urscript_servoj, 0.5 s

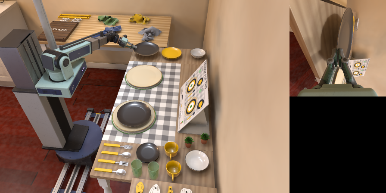R joints -70 76 84 91 -67 -69 5, 464 572 62, 90 -4 -43, 43 -2 90, 3. Torso joints 599. Camera 855 -1214 1181, -13 72 -68, 99 14 -4
servoj([-1.2262, 1.3349, 0.084, 0.091, -1.1766, -1.2021, 0.0924])
rq_move(248)
set_torso([0.599])

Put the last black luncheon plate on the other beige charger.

servoj([-1.1326, 1.3583, 0.064, 0.071, -1.1576, -1.4240, 0.1711])
rq_move(255)
